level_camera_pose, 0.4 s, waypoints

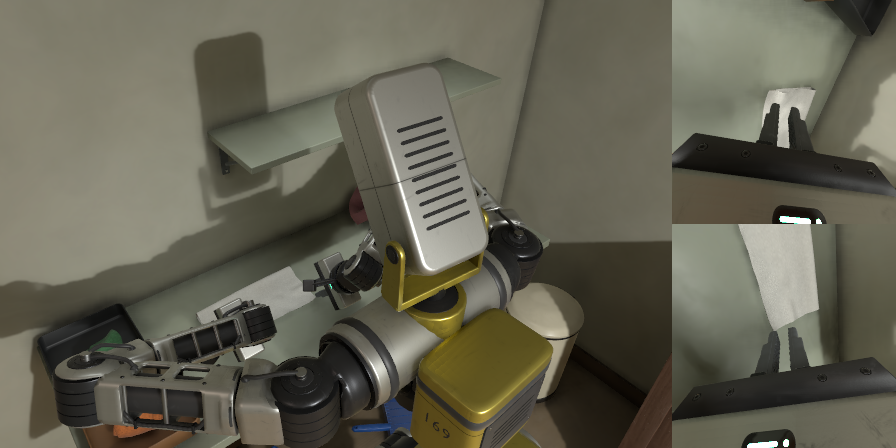R -39 866 906, -44 72 53, -43 -69 58, 14. L -226 865 769, -42 73 54, -45 -69 57, 14. Base. Camera 917, 0 60 80, 100 0 0
R490716476456572553457431558014 L443716442458573554455431557014 B500500500

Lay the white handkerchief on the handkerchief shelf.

R495714483444578528460445573022 L447714457468585542448447567025
